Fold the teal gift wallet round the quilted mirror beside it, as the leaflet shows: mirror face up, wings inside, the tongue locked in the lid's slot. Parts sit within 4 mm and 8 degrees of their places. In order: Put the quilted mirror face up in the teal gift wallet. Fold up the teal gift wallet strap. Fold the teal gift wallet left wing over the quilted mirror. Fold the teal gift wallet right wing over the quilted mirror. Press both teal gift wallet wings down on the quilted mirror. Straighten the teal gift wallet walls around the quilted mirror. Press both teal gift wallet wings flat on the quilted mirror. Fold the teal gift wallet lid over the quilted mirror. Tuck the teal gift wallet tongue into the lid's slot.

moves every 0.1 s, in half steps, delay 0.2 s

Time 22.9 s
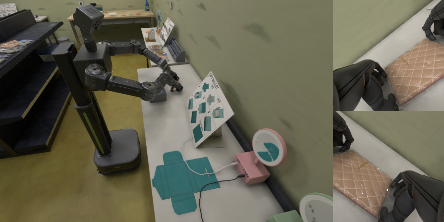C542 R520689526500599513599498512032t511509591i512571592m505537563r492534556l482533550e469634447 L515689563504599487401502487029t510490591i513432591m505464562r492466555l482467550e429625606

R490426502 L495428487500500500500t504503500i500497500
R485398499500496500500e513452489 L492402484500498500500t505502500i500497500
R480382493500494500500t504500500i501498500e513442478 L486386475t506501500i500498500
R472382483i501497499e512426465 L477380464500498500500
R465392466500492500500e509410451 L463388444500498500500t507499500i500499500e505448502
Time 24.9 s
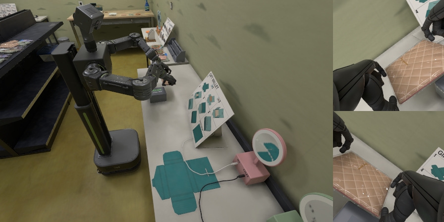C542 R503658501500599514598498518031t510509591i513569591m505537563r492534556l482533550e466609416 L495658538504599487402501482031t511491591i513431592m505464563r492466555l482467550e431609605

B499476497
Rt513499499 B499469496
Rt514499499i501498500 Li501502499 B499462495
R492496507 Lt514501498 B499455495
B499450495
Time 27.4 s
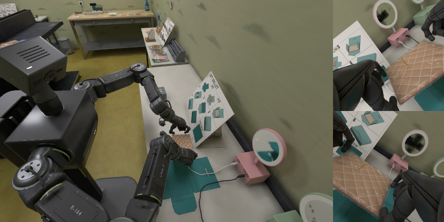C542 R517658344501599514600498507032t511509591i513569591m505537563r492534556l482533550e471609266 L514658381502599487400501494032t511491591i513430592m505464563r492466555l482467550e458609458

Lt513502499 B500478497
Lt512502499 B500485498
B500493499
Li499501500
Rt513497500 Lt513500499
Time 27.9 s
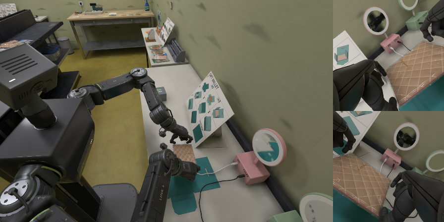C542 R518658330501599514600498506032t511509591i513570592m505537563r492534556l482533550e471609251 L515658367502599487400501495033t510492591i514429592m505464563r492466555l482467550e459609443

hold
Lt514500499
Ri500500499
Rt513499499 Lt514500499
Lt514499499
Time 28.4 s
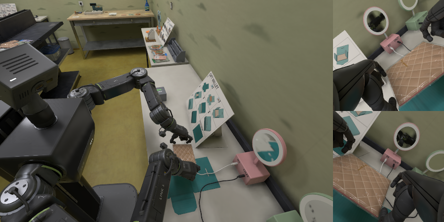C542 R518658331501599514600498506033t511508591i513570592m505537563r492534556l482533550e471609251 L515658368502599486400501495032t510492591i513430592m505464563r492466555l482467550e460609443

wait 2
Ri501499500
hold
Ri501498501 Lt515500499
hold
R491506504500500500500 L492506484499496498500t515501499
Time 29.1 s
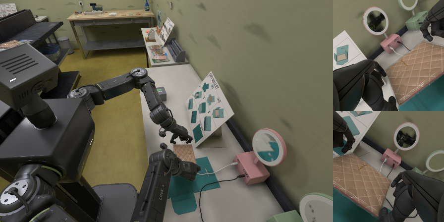C542 R518658331501599514600498506033t511509591i513571591m505537563r492534556l482533550e471609251 L515658368502599486400501495031t510491591i513430592m505464563r492466555l482467550e459609443

R480530482500496500500t512499500 L476530464499492498500e523488465
R469558465500490500500 L459560445500486500500e537486445
R465584454502486499500i501498499 L451586435500484500500e545488429
R468600457502484499500 L455600438500482500500t516501499e545508429
R476612471502484499500i501498499e480532476 L463610450500482500500e542534430
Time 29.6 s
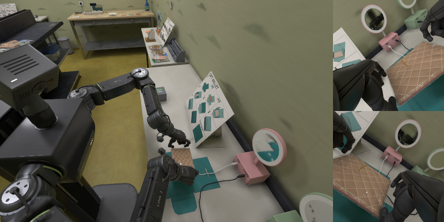C542 R516664327501599513600498509032t510509591i512570592m505537563r492534556l482533550e469611248 L512664364503599486400502492031t510491591i513430592m505464563r492466555l482467550e461608440

R485612484500486500500e488550492 L475608463500482500500e530552439
R493590498i499501500 L482586477e521550455
R496562506 L489558487
R495540508 L493538492
R495528510 L495528493
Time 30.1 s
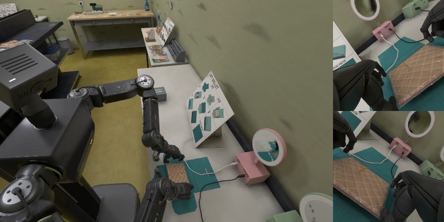C542 R513685321499599513598498519032t509509591i513569591m505537563r492534556l482533550e464620242 L506684357504599487402501483031t510491591i513430592m505464563r492466555l482467550e468614429

hold
R495510510t514500499
Ri500501502
hold
Rt515501499i500501503
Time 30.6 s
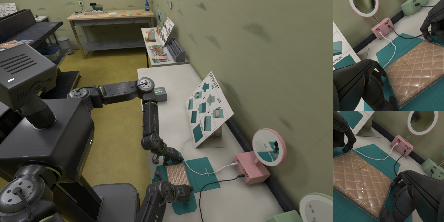C542 R513687321500599514598497519032t509508592i513569590m505537563r492534556l482533550e464623243 L506687357504599487402502482031t511490591i513430591m505464563r492466555l482467550e468616428

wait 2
R498504501 L499506503
R498504490i499501504 L496506512t514502500i500500502
R501502480 L493506522
R501500476499500503500 L492500524500498500500i500500501
R504490481499486503500t510501499i499501501 L490486519501508497500i500500499
R503476490498470501500t507500499i500499498 L487472511502518495500t503501500e489474526
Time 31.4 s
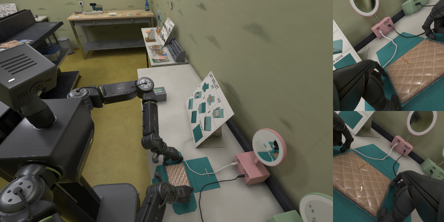C542 R513688319500599514598497520032t516509591i513570594m505537563r492534556l482533550e462622241 L505688359504599487402501482032t519491591i513430593m505464563r492466555l482467550e467617431

R504466499499456498500t503500499 L480464503502528493500t499501500e488470524
R503464501499450496500t494499500 L473466496503532492500t491499500e490468523
R504462505499448496500t491499501i500500499 L468470489503534492500t490499500
R505462507499448496500t492499501 L463476482503534492500
R508464510499448496500t493500500 L459480477504536494500t496499500
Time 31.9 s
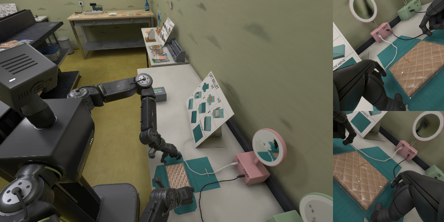C542 R514684317497599513592498538031t523510590i513570592m505537563r492534556l482533550e461618238 L503683361506599487400505494033t521493591i513430592m505464563r492466555l482467550e465613435

R508466516499448496500t496500500 L458484474504536494500
R509470522499446496500 L458490474504536494500
R509474529499446496500 L459494471502534493500
R509480533499446496500 L460498468502534493500
R507484536499446496500 L461502466502534493500e509500490
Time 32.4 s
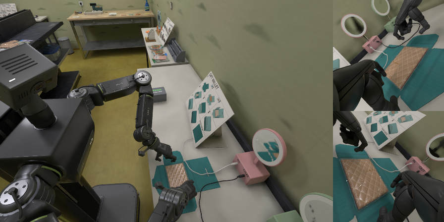C542 R515678319495599510573497568032t513509591i513570591m505537563r492534556l482533550e462611239 L496680356507599489402509518032t513491591i513430592m505464563r492466555l482467550e464610436

R506490536497446497500 L462502463503536492500e509496486
R506496536497446499500 L463504461503536492500e514498480
R506502536499446498500 L465506460503536492500e514500480
R506506538499446498500 L468510461502534495500e513502478
R506510536499446496500 L473514459502534493500
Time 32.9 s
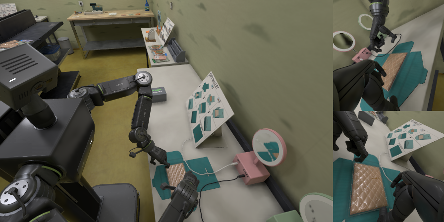C542 R517675326494600506544497590032t513509591i513570591m505537563r492534556l482533550e467611245 L489680349510599489409514540032t513491591i513430592m505464563r492466555l482467550e465610434

R505514535499446496500 L478518459502534493500
R502516533499446496500 L482522458503536492500
R501518530499450496500e527524558 L485524461504534494500
R497514520499464498500 L489518472502524495500
R498508511
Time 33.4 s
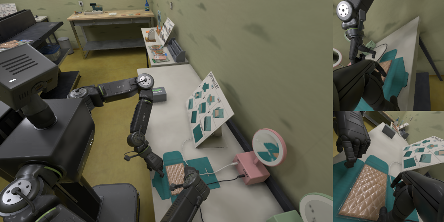C542 R519677332494600503509498600032t513509591i513570591m505537563r492534556l482533550e473618255 L484683341512599488422517560032t513491591i513430592m505464563r492466555l482467550e468612429

R497504503499492498500 L495504493499506498500
hold
hold
hold
R498498501500500500500 L498498501
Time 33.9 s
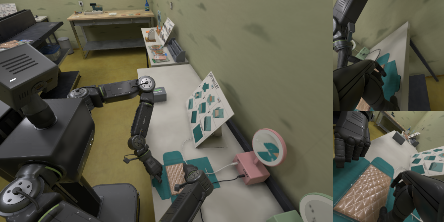C542 R519679335495600502493498600032t513509591i513570591m505537563r492534556l482533550e475620260 L483685338513598488429517569032t513491591i513430592m505464563r492466555l482467550e469613427

Le492524514
Le481558529
Le471586537
Le463598538
Le459600533
Le460592524
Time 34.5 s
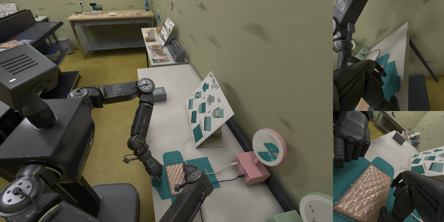C542 R519679335495600502493498600032t513509591i513570591m505537563r492534556l482533550e475620260 L483685337512599488430517569032t513491591i513430592m505464563r492466555l482467550e466623431

hold
hold
hold
hold
hold
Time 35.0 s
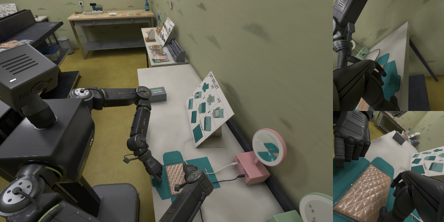C542 R519679335495600502493498600032t513509591i513570591m505537563r492534556l482533550e475620260 L483685338512599488430517569032t513491591i513430592m505464563r492466555l482467550e461634434

Rt500497503i500504504
Rt500492509i500509511
Rt502490512i500509512
Rt500492509
Ri500502503
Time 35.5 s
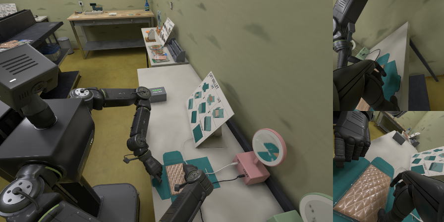C542 R519679335495600501493498600044t513502600i512579602m505537563r492534556l482533550e475620260 L483685338512598488430517569032t513491591i513430592m505464563r492466555l482467550e461634434

hold
R498500501 L500500500
R498508501 L503508501
R500516500 L505516502
R500522500 L507518502
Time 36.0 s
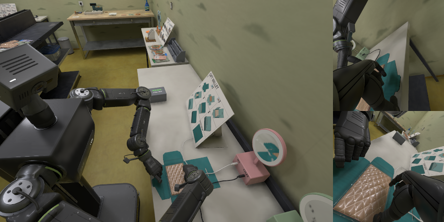C542 R519679335495600501493498600049t513498604i512581605m505537563r492534556l482533550e475620260 L483685338512598488430517569032t513491591i513430592m505464563r492466555l482467550e461635434

R503526501 L507514502
R501526502 L506508500
R500524500 L506504500
R498516501 L508500499
L513500499
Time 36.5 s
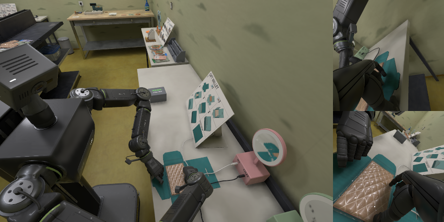C542 R519684335495600501493498600050t513497604i512581605m505537563r492534556l482533550e475623261 L484688338512598488430517569032t513491591i513430592m505464563r492466555l482467550e460636434

L516500498
L516500498
Rt500503501
hold
hold
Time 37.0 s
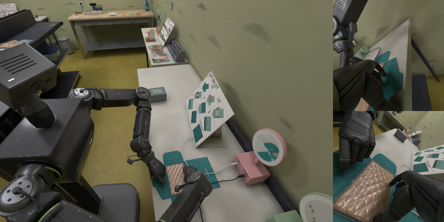C542 R519684335495600500493499600051t513496604i512581605m505537563r492534556l482533550e475623262 L486688338512598488429517569032t514492591i513430592m505464563r492466555l482467550e461635434

Rt500504500
L504498499t498499499
L504494499
L504488500499500498500t497498499
Ri500499500 L504480500497500497500
Rt500504500i500498500 L504474500493500492500
Ri501498500 L507468502489500489500t497497499
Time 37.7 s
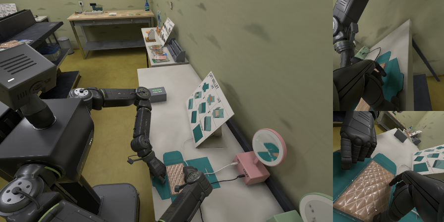C542 R519684335495600500494500600050t513497604i512582604m505537563r492534556l482533550e475622262 L487687338513598487429518569033t514493591i513430592m505464563r492466555l482467550e461635434

L510466503486500486500t496497499
L512464504485500482500
L515466505482500481500t496496498
R497514499 L517464504482500481500
L521466505482500481500
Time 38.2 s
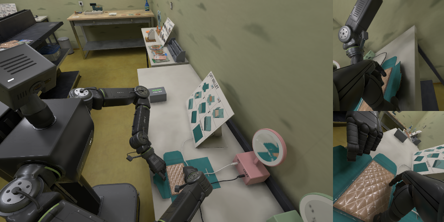C542 R520684335495600500494500600049t512497604i513581604m505537563r492534556l482533550e475622262 L488681338520596480431528567033t513493592i513430592m505464563r492466555l482467550e459635437

Ri500499501 L519472504483502483500t498497499
L496488501489504489500
L466506494497508499500
L440526474506512504500t500499500e504516483
L430542452507510506500t501501500e516530457
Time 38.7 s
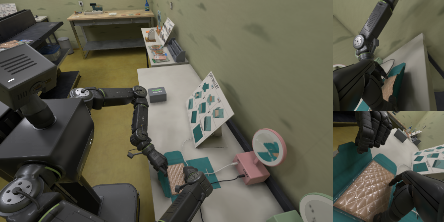C542 R520684335495600500494500600049t513498604i513581605m505537563r492534556l482533550e475622262 L490676338530591470436542564030t511489590i513430592m505464563r492466555l482467550e454638441

L452552437506500504500t502502501e518552435
L479552435501488502500e514562426
L496540452
Rt501503501i499498500 Lt501501500
L500508489
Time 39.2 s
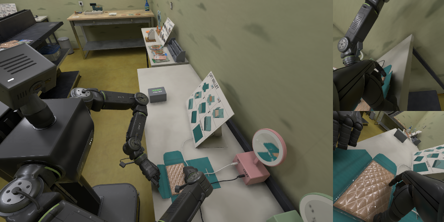C542 R520684335495600500494500600049t513498604i513581605m505537563r492534556l482533550e475622262 L481684329527592473435538566031t512490591i513430592m505464563r492466555l482467550e456644434

Rt501503500 L501502497500498500500
hold
Rt501504500
Rt500504501i500499500
Rt500505501
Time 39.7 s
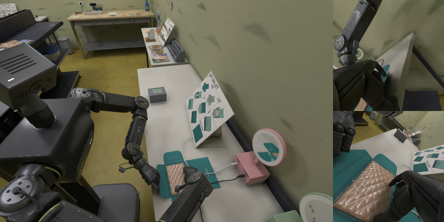C542 R520684335495600500493499600049t512498604i512580605m505537563r492534556l482533550e475622262 L482686327528592473433538564032t513491591i513430592m505464563r492466555l482467550e457648429

hold
Rt499506501 L502500499
L502502499
Rt499507501
Ri501500500
Rt499508501
hold
Rt499509501
Rt500509501
L507500502500504500500
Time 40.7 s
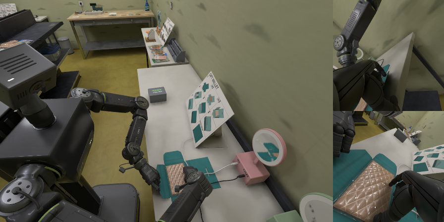C542 R520684335495600500494500600049t512498604i513581604m505537563r492534556l482533550e475622262 L482686327528592473433538564032t513491591i513430592m505464563r492466555l482467550e457648429

Rt500510501 L515498505499510498500
L520498507502520499500
L518498508503532503500
L512500508510532509500
L507502506516524513500
L504504505519514516500
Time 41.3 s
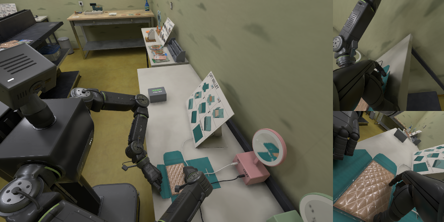C542 R520684335495600500494500600049t512498604i513581604m505537563r492534556l482533550e475622262 L484686328525592472439538569032t513491591i513430592m505464563r492466555l482467550e458644431

Ri499500500 L501506502522508517500
Rt500511500 L501508502524504518500
L500510500529502519500
Ri500499500 L502510499529502519500e538438455
L500510500531502520500e537438451
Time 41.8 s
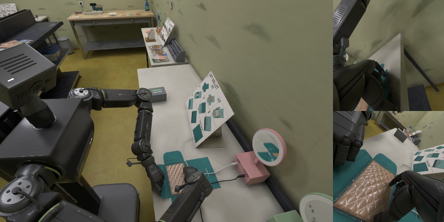C542 R520684335495600500494500600048t512499604i512581604m505537563r492534556l482533550e475622262 L485687329512598482444521580032t513491591i513430591m505464563r492466555l482467550e465631428

L503508501526502518500t499500500
L503506501520502514500
Ri500499501 L503502501515504511500
L503498503517508511500t498499500i500500502
L506496504517514511500t498499499
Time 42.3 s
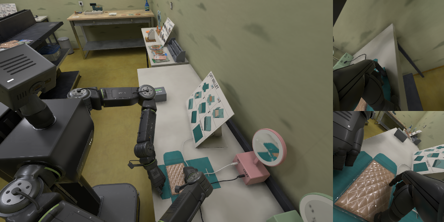C542 R520684335496600500494500600047t512500604i512581604m505537563r492534556l482533550e475622262 L484689329501600499444501583032t514492592i513430591m505464563r492466555l482467550e470622421

Ri501499500 L506496504517522511500
L508498505510528505500t497499499
L508502505500532500500
L507504508490530495500
Rt500508501 L505506509483524494500t497499500
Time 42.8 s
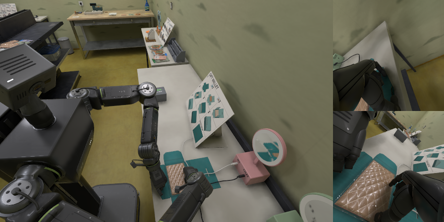C542 R520684335496600500494500600046t512501604i513580605m505537563r492534556l482533550e475622262 L485688330496600508454491589032t514491591i513430592m505464563r492466555l482467550e472616417

L505506509484516493500
L502506506488508496500t496500500
Rt500508501 L499498503492498497500
Ri500501500 L494484502492488497500i499500500
L489460517492480497500t500501500
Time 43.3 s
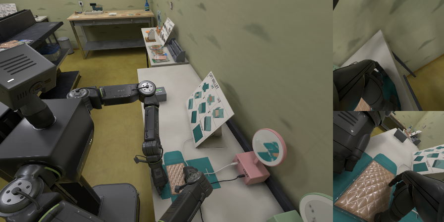C542 R520684335495600500494500600046t512500604i513580605m505537563r492534556l482533550e475622262 L486688330500600501466499594031t512490591i513430592m505464563r492466555l482467550e471617421

L489432543492476497500i500500499e476480559
Ri500501500 L494424573495476498500t501501500e463464583
L504432599495476498500t502501500e450458597
L521454616497478497500e438462606
L542474625497478499500
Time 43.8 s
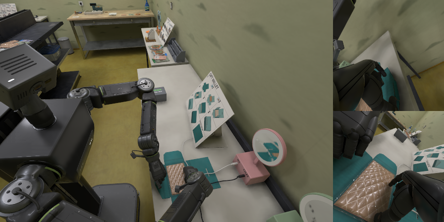C542 R520684335495600500494500600047t512500604i513581605m505537563r492534556l482533550e475622262 L485679337502600496454505589031t511491591i513430592m505464563r492466555l482467550e466614433

Rt500508501 L561494624497478499500t501500500
L576508619497478499500
L588520610497478497500
L595528602497476497500
Ri499500500 L602542587497476497500e489508511
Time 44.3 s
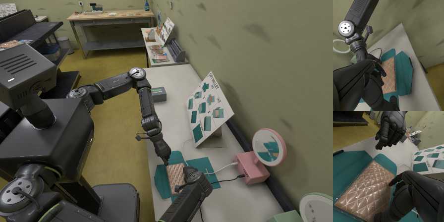C542 R520684335495600500494500600047t512499604i513581605m505537563r492534556l482533550e475622262 L494675360504600494441507581032t513491591i513430591m505464563r492466555l482467550e454611449

Ri499500499 L606558568497476497500
L586554546499482496500
L555538526499488498500
hold
Ri501500501 L509506501
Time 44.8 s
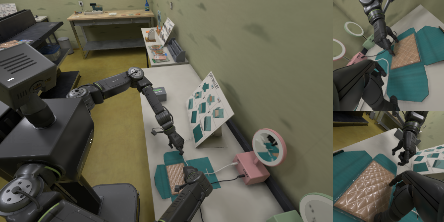C542 R520684335495600500494500600047t512499604i512581604m505537563r492534556l482533550e475622262 L513684375507599492430510571032t513491591i513430591m505464563r492466555l482467550e454613449

hold
hold
hold
hold
Ri500499500
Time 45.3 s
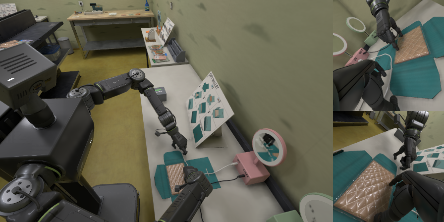C542 R520684335495600500494500600048t512499604i513581605m505537563r492534556l482533550e475622262 L515686375507599492429510570032t513491591i513430591m505464563r492466555l482467550e454614449

L499500498
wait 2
L501510497
L501520497
Rt500509501 L502522495
L503516492
L506508487
